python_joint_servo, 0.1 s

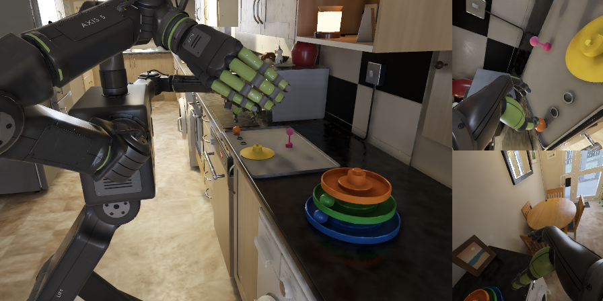R joints 44 129 15 132 97 -91 135, 292 -376 433, 79 6 -61, 8 -100 1, 96, tips 15 -12 123, 21 106 124, 4 106 125, -13 107 122, -28 104 102. L joints 94 84 -94 106 52 -61 18, 491 506 103, 8 47 -88, -99 10 -3, 58, tips 15 -10 124, 24 -83 125, 6 -83 125, -10 -40 66, -21 -39 60. Torso joints 429. Base. Camera 128 -881 528, 18 91 -37, 98 -20 -1
right.servo_j([0.772, 2.243, 0.254, 2.306, 1.698, -1.589, 2.362])
right.gripper.move(0.096)
right.move_thumb(0.015, -0.012, 0.123)
right.move_index(0.021, 0.106, 0.124)
right.move_middle(0.004, 0.106, 0.125)
right.move_ring(-0.013, 0.107, 0.122)
right.move_little(-0.028, 0.104, 0.102)
left.servo_j([1.647, 1.459, -1.637, 1.855, 0.910, -1.067, 0.308])
left.gripper.move(0.058)
left.move_thumb(0.015, -0.010, 0.124)
left.move_index(0.024, -0.083, 0.125)
left.move_middle(0.006, -0.083, 0.125)
left.move_ring(-0.010, -0.040, 0.066)
left.move_little(-0.021, -0.039, 0.060)
torso.move(0.429)
base.move(0.000, 0.000, 0.000)

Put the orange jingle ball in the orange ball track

left.servo_j([1.601, 1.522, -1.642, 1.769, 0.938, -0.949, 0.217])
left.gripper.move(0.057)
left.move_index(0.024, -0.084, 0.125)
left.move_ring(-0.010, -0.040, 0.065)
